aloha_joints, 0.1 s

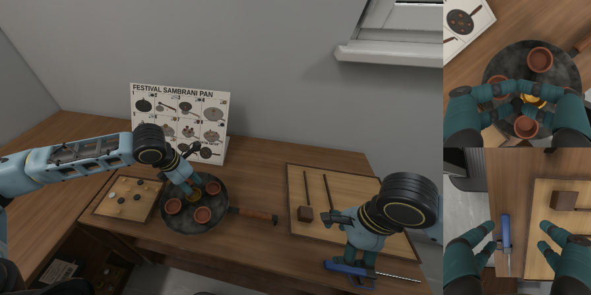R joints 53 75 -62 137 78 -91 57, 334 -247 105, 0 0 -100, 100 4 0, 66, tips 19 -41 132, 19 41 131, -19 41 131, -19 -41 131. L joints 65 67 -72 130 71 -74 113, 422 176 119, 26 -22 -94, -64 -77 0, 0, tips 19 5 109, 19 -7 109, -19 -13 108, -19 14 108. Torso joints 643. Base. Head 12 45. Camera 132 17 586, 69 15 -71, 21 -98 0
[1.126, 1.170, -1.258, 2.275, 1.241, -1.283, 1.971, 0.00, 0.019, 0.005, 0.109, 0.019, -0.007, 0.109, -0.019, -0.013, 0.108, -0.019, 0.014, 0.108, 0.927, 1.314, -1.082, 2.396, 1.360, -1.588, 0.998, 0.59, 0.019, -0.041, 0.132, 0.019, 0.041, 0.131, -0.019, 0.041, 0.131, -0.019, -0.041, 0.131, 0.643, 0.000, 0.000, 0.000, 0.210, 0.784]

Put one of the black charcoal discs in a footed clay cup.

[1.147, 1.025, -1.273, 2.210, 1.205, -1.329, 2.019, 0.00, 0.019, 0.003, 0.107, 0.019, -0.003, 0.106, -0.019, -0.012, 0.106, -0.019, 0.013, 0.106, 0.927, 1.315, -1.081, 2.396, 1.361, -1.587, 0.997, 0.59, 0.019, -0.041, 0.132, 0.019, 0.041, 0.131, -0.019, 0.042, 0.131, -0.019, -0.042, 0.131, 0.643, 0.000, 0.000, 0.000, 0.210, 0.784]
